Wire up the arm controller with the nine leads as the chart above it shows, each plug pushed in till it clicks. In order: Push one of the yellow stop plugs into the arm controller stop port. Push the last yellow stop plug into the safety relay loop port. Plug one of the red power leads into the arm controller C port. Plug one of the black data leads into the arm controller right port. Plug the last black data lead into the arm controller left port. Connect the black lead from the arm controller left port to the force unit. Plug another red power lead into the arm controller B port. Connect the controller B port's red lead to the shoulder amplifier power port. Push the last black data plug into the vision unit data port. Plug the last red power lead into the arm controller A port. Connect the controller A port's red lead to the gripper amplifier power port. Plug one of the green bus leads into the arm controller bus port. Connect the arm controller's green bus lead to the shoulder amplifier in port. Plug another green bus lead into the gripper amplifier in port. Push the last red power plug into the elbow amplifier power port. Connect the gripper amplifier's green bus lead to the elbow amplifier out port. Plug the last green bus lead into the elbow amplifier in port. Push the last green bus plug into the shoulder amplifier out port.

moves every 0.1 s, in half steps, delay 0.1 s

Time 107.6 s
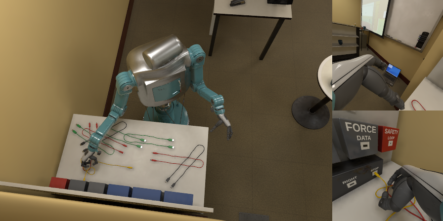C567 R358927330522583448408500460013t517527606i517567608m506544574e397908431 L570896371462558427411500546096t515512623i521394624m504394625e539911471

R590504515497444497500e467490554
R595504506499444497500
R600502498501444498500
R605502489501444498500
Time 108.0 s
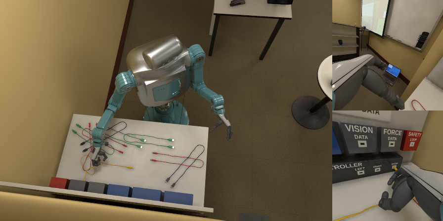C567 R378927333542582461431500427013t517527606i517567608m506544574e390906439 L570896371462558427411500546096t515512623i521394624m504394625e539911471

R606504479500446500500
R606508474500446500500
R596522473502450501500
R579538478501456503500
